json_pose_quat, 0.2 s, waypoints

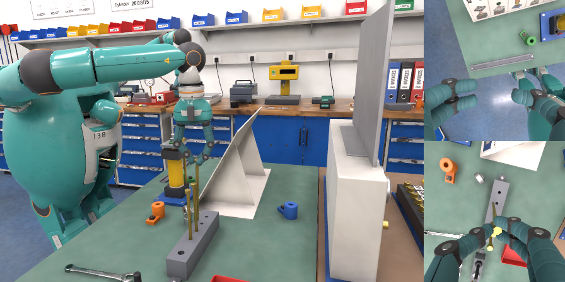R 572 -210 225, 0 0 -100, 96 29 0, 1, tips 0 -9 145, 12 7 146, -12 10 147. L 331 277 306, 0 0 -100, -25 -97 0, 41, tips 0 30 129, 12 -28 130, -12 -28 130. Base. Camera 850 -850 457, -33 91 -26, 94 33 -4
{"right": {"position": [0.572, -0.210, 0.225], "rotation": [0.000, 0.597, 0.802, 0.000], "gripper": 0.001, "thumb": [0.000, -0.009, 0.145], "index": [0.012, 0.007, 0.146], "middle": [-0.012, 0.010, 0.147]}, "left": {"position": [0.331, 0.277, 0.306], "rotation": [0.000, -0.992, 0.126, 0.001], "gripper": 0.041, "thumb": [0.000, 0.030, 0.129], "index": [0.012, -0.028, 0.130], "middle": [-0.012, -0.028, 0.130]}, "base": [0.000, 0.000, 0.000]}

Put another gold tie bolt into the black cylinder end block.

{"right": {"position": [0.558, -0.196, 0.249], "rotation": [0.000, 0.528, 0.849, 0.000], "gripper": 0.000, "thumb": [0.000, 0.001, 0.140], "index": [0.012, 0.001, 0.143], "middle": [-0.012, 0.000, 0.143]}, "left": {"position": [0.331, 0.277, 0.305], "middle": [-0.012, -0.029, 0.130]}}
